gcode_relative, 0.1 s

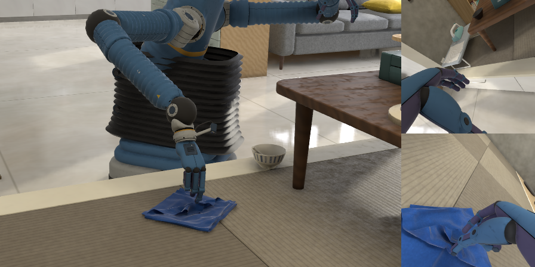R 485 -1076 50, -3 4 -100, 60 -80 -5, 15, tips 17 20 145, 15 66 142, 6 35 78, -9 32 70. L 703 -28 426, 0 0 -100, -100 0 0, 116, tips 15 27 139, 23 -111 142, 6 -111 142, -10 -112 137. Camera 993 -2520 749, -31 90 -32, 94 33 2

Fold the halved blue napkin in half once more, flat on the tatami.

T1 G91 G1 X0.0 Y0.0 Z0.0 A0.0 B0.0 C0.0 S14.1
T1 M100 (thumb) -0.2 -4.2 0.0
T1 M100 (index) -0.3 1.7 1.3
T1 M100 (middle) -0.2 0.7 3.5
T1 M100 (ring) 0.0 -1.0 3.2
